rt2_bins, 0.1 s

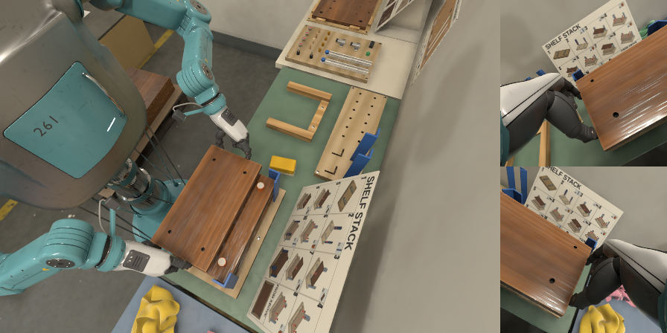R 396 -151 190, 1 23 -97, 100 -4 0, 49, tips 9 4 124, 12 92 125, 6 43 72. L 404 152 189, 0 -23 -97, -100 0 0, 47, tips 9 -5 124, 12 -90 125, 6 -44 73. Base. Camera 633 -132 808, -24 38 -89, 90 42 -6

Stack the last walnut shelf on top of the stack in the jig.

0 128 128 128 128 128 128 126 128 128 128 128 128 128 128 128 128 128 128 128 128 128 128 133 128 128 128 128 128 128 128 128 128 128 128 128
